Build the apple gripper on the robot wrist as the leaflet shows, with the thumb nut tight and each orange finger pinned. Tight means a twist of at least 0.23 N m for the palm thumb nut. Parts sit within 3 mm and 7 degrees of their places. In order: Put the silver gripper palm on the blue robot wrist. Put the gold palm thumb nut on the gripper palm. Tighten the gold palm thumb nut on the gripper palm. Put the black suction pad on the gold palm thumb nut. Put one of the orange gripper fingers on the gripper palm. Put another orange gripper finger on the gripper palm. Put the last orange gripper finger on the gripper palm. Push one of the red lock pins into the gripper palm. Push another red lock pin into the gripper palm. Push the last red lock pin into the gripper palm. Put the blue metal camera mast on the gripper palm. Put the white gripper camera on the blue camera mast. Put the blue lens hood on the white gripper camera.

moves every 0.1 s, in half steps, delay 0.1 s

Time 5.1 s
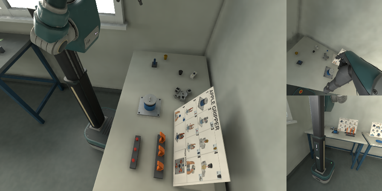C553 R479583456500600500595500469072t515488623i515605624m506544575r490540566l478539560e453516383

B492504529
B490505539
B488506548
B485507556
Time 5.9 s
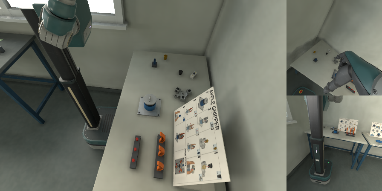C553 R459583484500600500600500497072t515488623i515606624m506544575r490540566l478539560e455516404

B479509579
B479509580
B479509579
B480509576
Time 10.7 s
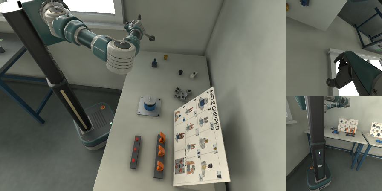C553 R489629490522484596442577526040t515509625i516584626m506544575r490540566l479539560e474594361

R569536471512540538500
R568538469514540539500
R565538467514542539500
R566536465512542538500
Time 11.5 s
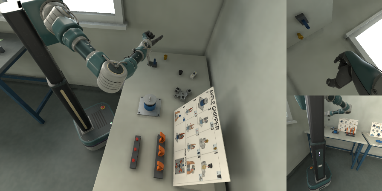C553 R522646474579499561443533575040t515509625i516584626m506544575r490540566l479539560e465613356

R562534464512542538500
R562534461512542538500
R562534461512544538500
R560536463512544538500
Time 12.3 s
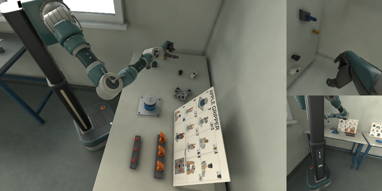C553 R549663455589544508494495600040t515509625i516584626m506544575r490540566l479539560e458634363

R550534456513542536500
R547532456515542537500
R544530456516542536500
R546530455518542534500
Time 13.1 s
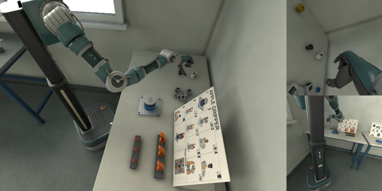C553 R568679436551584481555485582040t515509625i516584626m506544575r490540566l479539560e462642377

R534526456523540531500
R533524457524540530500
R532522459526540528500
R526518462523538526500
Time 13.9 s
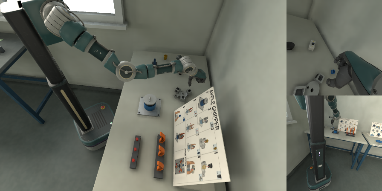C553 R579690420505600499593495537040t515509625i516584626m506544575r490540566l479539560e474636393

hold
hold
hold
R497498500500500500500
hold
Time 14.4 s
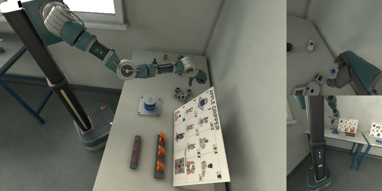C553 R580690419505600499593495536040t515509625i516584626m506544575r490540566l479539560e474636393

R490496502500510500500t500501500
R476496503500526500500t500510500i500491500m500500499r500500499l500500499
R465496503501540501500t500503500i500498500m500499500r500501500l501500500
R461498505501550501500t500506500i500494500r500500499l501500500
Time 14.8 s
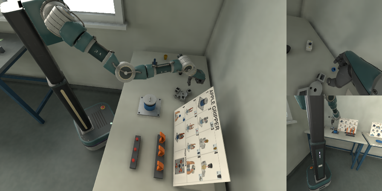C553 R577690420505600499597496524033t515514625i516580626m506544574r490540566l479539559e472638392

R459500507501556501500t500498500i500501500r500500501
R458504508501556501500t500499500
R458508508502556504500m500501500
R459514509502556504500
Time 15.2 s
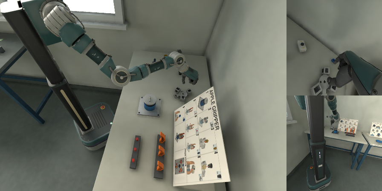C553 R569691421503600499599497483033t515514625i516580626m506543575r490540566l479539560e466645392

R462520509500558503500
R462524509500558503500
R465524506500550503500
R470522503500540503500
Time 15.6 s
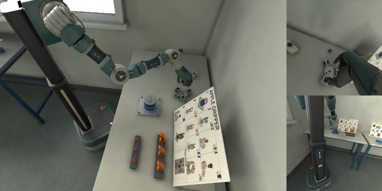C553 R561695422501600500583499444033t515514625i516580626m506544575r490540567l479539560e463651400

R480520501501528501500
R490518502
R494514500
R497506500499500501500
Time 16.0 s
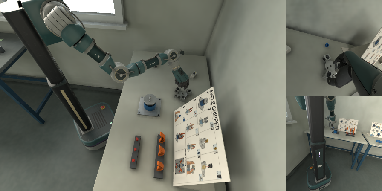C553 R558700422500600500573500431033t515514625i516580626m506544575r490540567l479539560e462652405

hold
hold
R496498502
hold
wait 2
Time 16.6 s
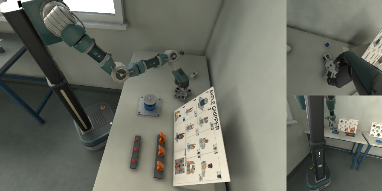C553 R558700423500600500572500431033t515514625i516580626m506544575r490540567l479539560e462652406

hold
R496496502
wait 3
R489518503500498500500t500505500i500495500
R482538505500496500500
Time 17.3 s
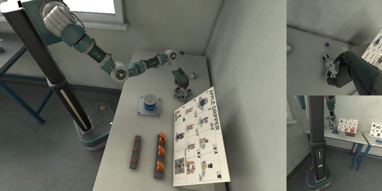C553 R558700423500600500572500431033t515514625i516580626m506544575r490540567l479539560e462652406

R483540504500496500500t500505500i500495500
R493528502t500505500i500495500
R497520500t500505500i500495500
R497510500t500504500i500494500
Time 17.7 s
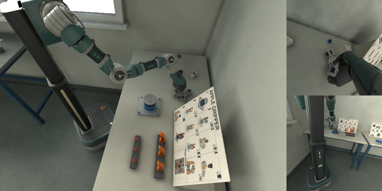C553 R555708423499600500574500433023t515520625i516573626m506544574r490540567l479539560e460654406

R497504500t500505500i500494500
Rt499505500i499494500
Rt500505500i500494500
Rt500505500i500499500
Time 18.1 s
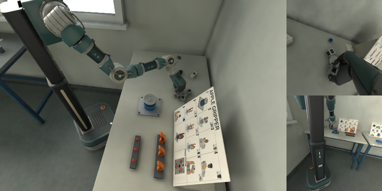C553 R555709423500600500574500433015t515526625i515568626m506544574r490540567l479539560e460654406

Rt500504499i500494499r500500499
Rt501510497i501488496m500500498r500500498l500500498
Rt501515495i502481494m500500497r500500497l500500497
R497498500t502517495i503481494m500500497r500500497
Rt502518495m500500497r500500497l501500497
Rm500500497r500500497
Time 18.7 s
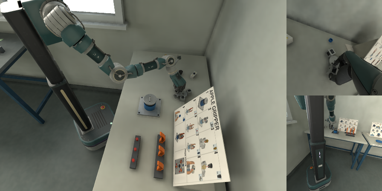C553 R555709423500600500574500433013t515527624i515565625m506544572r490540563l479539557e459654406

Rm500500497r500500497l501501498
Rm500500497r500500497l500500498
R497492500501498499500
R499470501501492499500m500500497r500501497l500500498
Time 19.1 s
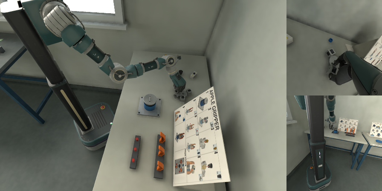C553 R555709423500600500574500433013t515527624i515565625m506544568r490540560l479540554e459655406

R501448501499484499500
R500438500499468499500t501517495m500500497
R496440499500452500500m500500497r499501499l500501499
R491446492500446500500
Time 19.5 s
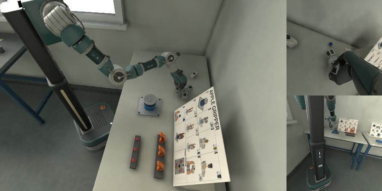C553 R556701424500600500582500443013t515528624i515566626m506544565r490541557l479540552e459654401

R488452487500444500500
R478464480500444500500m500501499r500501499l500501499e485482417
R469472475501444499500
R461478468501444499500
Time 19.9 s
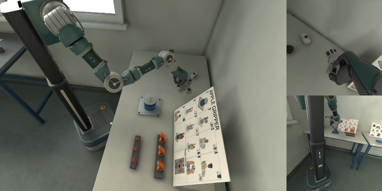C553 R552691420500600499599500487013t515528624i515566626m506545562r490542556l478541551e454651380

R460480464500444500500
R458484463500444500500
R458484463503444500500
R458482463501444501500
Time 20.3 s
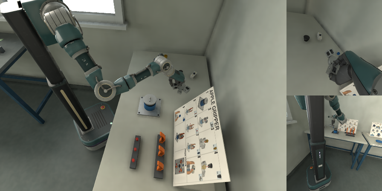C553 R545688414500600499597500524013t515528624i515566626m506545562r490542556l478541551e449645367

R460482461500444500500
R460484461501444499500
R460486461503444500500
R460486461501444501500
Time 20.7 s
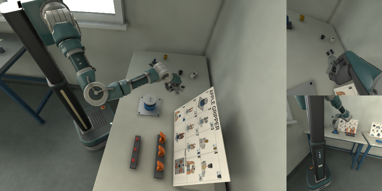C553 R536685406500600499579500562013t515528624i515566626m506545562r490542556l478541551e445634353

R460486461500444500500
R458484463500444500500
R457484461501444501500
R457486464501444501500
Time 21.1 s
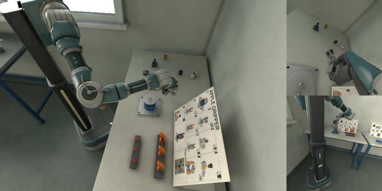C553 R528682397501600499547500589013t515528624i515566626m506545562r490542556l478541551e442628347

R458486466500444503500
R460484464499444501500
R460484461500444500500
R457486461501444501500
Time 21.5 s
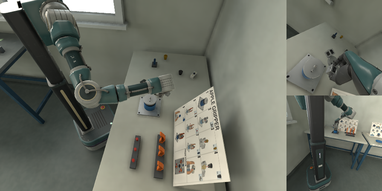C553 R518679389501600499501501600013t515528624i515566626m506545562r490542556l478541551e443624345

R458486463500446503500
R469494472500458503500
R479506481499472501500
R488512489499486501500
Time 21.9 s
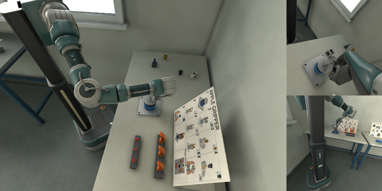C553 R511678382501600500466500594013t515528624i515566626m506545562r490542556l478541551e444621345

R493514496
hold
R496500502
hold
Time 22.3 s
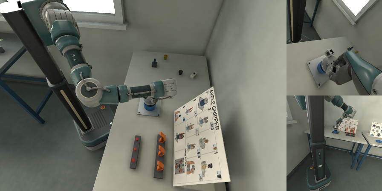C553 R511680381500600499462501593013t515528624i515566626m506545562r490542556l478541551e445622345

hold
R496498499503500500500
R493500496508502497500
R491502495514502494500
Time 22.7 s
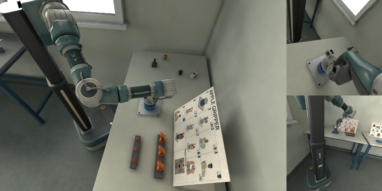C553 R511680381500600500462500593013t515528624i515566626m506545562r490542556l478541551e445622345

R490504494516502491500
R490504494516502491500
R491506498510502495500
R496508502
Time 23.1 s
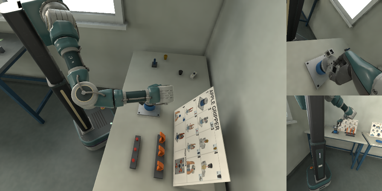C553 R509682380507599512464491593013t515528624i515566626m506545562r490542556l478541551e439626345

R499510501
R497510500
R496510502
R496508502
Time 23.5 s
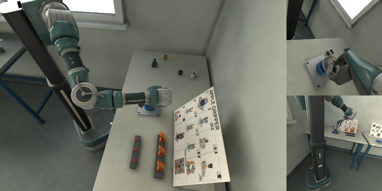C553 R509684380507599512464491593013t515528624i515566626m506545562r490542556l478541551e439627345

R497506500
R496510502
R497510503
R497508500
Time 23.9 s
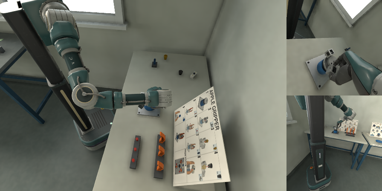C553 R509687380507599512464491593013t515528624i515566626m506545562r490542556l478541551e439628346

R497508500t503517495r500501499
R497506500
hold
R496502502
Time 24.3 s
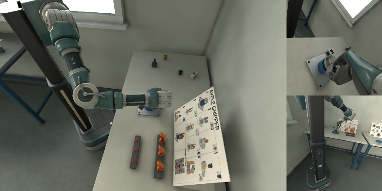C553 R509688380507599512464491593013t515528624i515566626m506545562r490543556l478542551e440629346

hold
hold
R497498500
hold
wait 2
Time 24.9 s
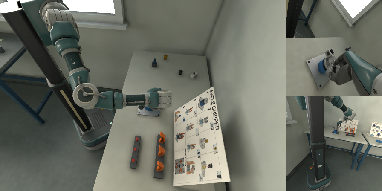C553 R509688380507599512464491593013t515528624i515566626m506545562r490543556l478542551e440629346

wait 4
R496502502t502512497i502486496
R496504502t501504499i501495499
R496504502t500499500i500501500
Rt500499500i500501500
Rt500499500i500502500
R497496503499500501500t500498500i500502500
R497472506t500494500i500507500m500499502r500499502l500499501
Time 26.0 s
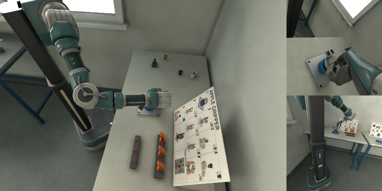C553 R509689380506599512464491593016t515525624i515568626m506545562r490543556l478542551e440629346

R498448514500502500500t500488500i500511500m500499506
R507448546500508500500t500490500m500500507r500500505l501498505
R516462581499514501500t500494500m500500506r500499504l501499504
R524472602497518503500t500499500m500500506r500499507
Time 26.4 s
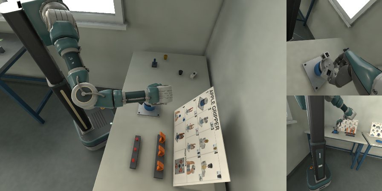C553 R511680387506599511468491594032t515515624i515579626m506544568r490542559l478540554e441627346

R525478608497518503500m500499505l500500502
R526482609499518501500r500499504
R526484609500518500500r500500502l500500502
R526490606500518500500
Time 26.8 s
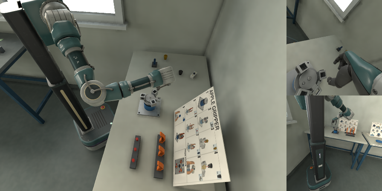C553 R517676410505600508481493598032t515514624i515579626m506543574r490540565l478539557e449630353

R524496605499518501500l500500502
R523498609499518501500
R522498611499518501500
R520496609500518500500l501500501
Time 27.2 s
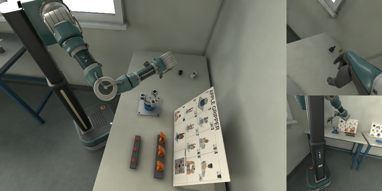C553 R523675433504600506494494600032t515514624i515579626m506543574r490541566l478539559e458636365

R520496606500518500500
R523498606499516501500
R526500606499516501500
R529506606499518501500
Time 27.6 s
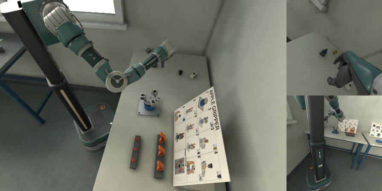C553 R528675456503600504507496600032t515514624i515579626m506543574r490541566l479539559e467640382

R527512605497518500500
R523520604497518500500
R520528601500518500500
R520538598500518500500
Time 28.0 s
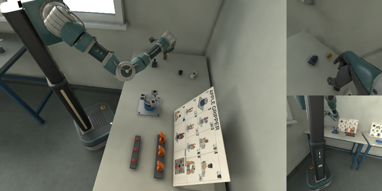C553 R534677476502600502519498598032t515514624i515579626m506543574r490541566l479539559e471642397

R520548595497518500500
R518554594497518500500
R516554590499518501500
R511552574500514500500
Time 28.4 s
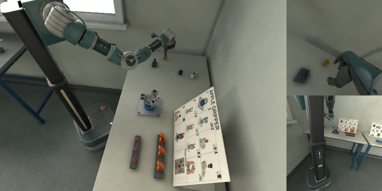C553 R540689500500600501533500594032t515514624i515579626m506543574r490541566l479539559e473641423

R505546555499510499500
R499534528499506499500
R498522509
hold
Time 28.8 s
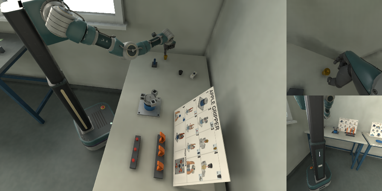C553 R541697510499600500539501592032t515514624i515579626m506543574r490541566l479539559e473639433

hold
R497500500
R497500500
hold
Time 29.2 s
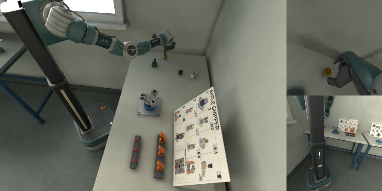C553 R542698510500600500539500592032t515514624i515579626m506543574r490541566l479539559e473639434

hold
R497518500t500503500i500497500
R496536502t500505500i500495500
R495538503i500495500
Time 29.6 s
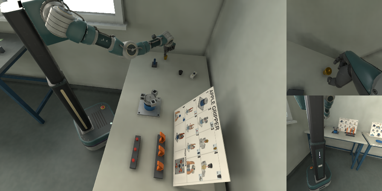C553 R542702510499600500539500592029t515517624i515577626m506543574r490541566l479539559e472638436

R496530502t500504500i500494500
R496520499t500504500i500494500
R494510500i500494500
R494504500t500504500i500494500
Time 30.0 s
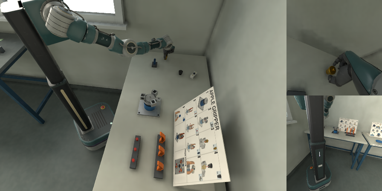C553 R541707510499600500539500592021t515521624i515571626m506543574r490541566l479539559e472638438

Rt500504500i500494500
Rt500504500i500494500
Rt500499500i500494500
Rt500504499i500495498
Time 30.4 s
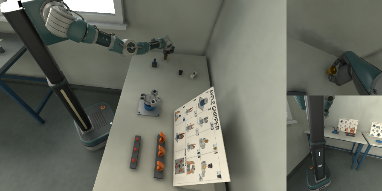C553 R541708510500600500539500592016t515523625i515565626m506543574r490541566l479539559e472638439

Rt501511497i502489496m500500498r500500498l500500498
Rt502519495i503485494m500500497r500500497
Ri503484495m500500497l500500497
Ri502484495m500500497r500500497
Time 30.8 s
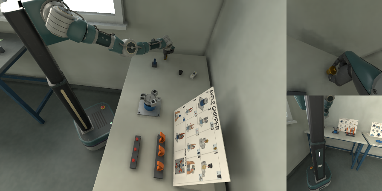C553 R541708510500600500539500592014t515525624i516563625m506544572r490541564l479539557e472638439

Rt501517496m500500497r500500497l501501498
Rm500500497r500500497l501501498
Rm500500497r500500497l500501498
hold
